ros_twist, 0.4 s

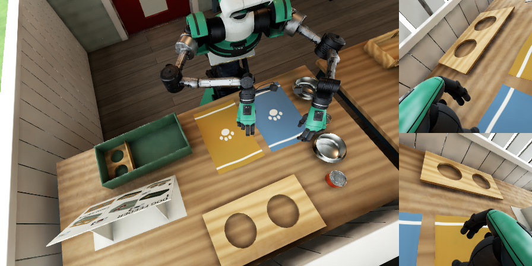R 591 -80 911, 4 12 -99, 94 -35 0, 46, tips 15 16 124, 24 77 125, 6 77 125, -10 40 66, -21 39 60. L 670 125 908, -4 -11 -99, -94 35 0, 46, tips 15 -16 125, 24 -77 125, 6 -77 125, -10 -40 66, -21 -39 59. Base. Camera 960 -318 1733, -44 1 -90, 21 97 -10

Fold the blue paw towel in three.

right_twist: {linear: {x: 0.000, y: 0.000, z: 0.000}, angular: {x: 0.00, y: 0.00, z: 0.00}}
right_gripper: {position: 0.046}
right_thumb: {thumb_x: 0.000, thumb_y: 0.000, thumb_z: 0.000}
right_index: {index_x: 0.000, index_y: 0.000, index_z: 0.000}
right_middle: {middle_x: 0.000, middle_y: 0.000, middle_z: 0.000}
right_ring: {ring_x: 0.000, ring_y: 0.000, ring_z: 0.000}
right_little: {little_x: 0.000, little_y: 0.000, little_z: 0.000}
left_twist: {linear: {x: 0.000, y: -0.001, z: -0.001}, angular: {x: 0.00, y: 0.00, z: 0.00}}
left_gripper: {position: 0.046}
left_thumb: {thumb_x: 0.000, thumb_y: 0.000, thumb_z: 0.000}
left_index: {index_x: 0.000, index_y: 0.000, index_z: 0.000}
left_middle: {middle_x: 0.000, middle_y: 0.000, middle_z: 0.000}
left_ring: {ring_x: 0.000, ring_y: 0.000, ring_z: 0.000}
left_little: {little_x: 0.000, little_y: 0.000, little_z: 0.000}
cmd_vel: {linear: {x: -0.068, y: -0.220}, angular: {z: 0.486}}
